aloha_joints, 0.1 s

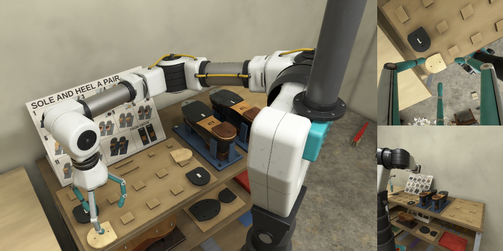R joints 79 -3 -84 81 -103 95 73, 412 201 100, -1 -2 -100, -98 -18 1, 89, tips 0 -51 200, 44 25 200, -44 25 200. Torso joints 365. Base. Camera -67 510 823, 42 -66 -62, -84 -54 0
[1.382, -0.051, -1.470, 1.421, -1.802, 1.664, 1.274, 0.51, 0.000, -0.051, 0.200, 0.044, 0.025, 0.200, -0.044, 0.025, 0.200, 0.365, 0.000, 0.000, 0.000]

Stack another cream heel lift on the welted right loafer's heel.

[1.365, -0.103, -1.484, 1.337, -1.830, 1.630, 1.265, 0.51, 0.000, -0.051, 0.200, 0.044, 0.026, 0.200, -0.044, 0.025, 0.200, 0.365, 0.000, 0.000, 0.000]
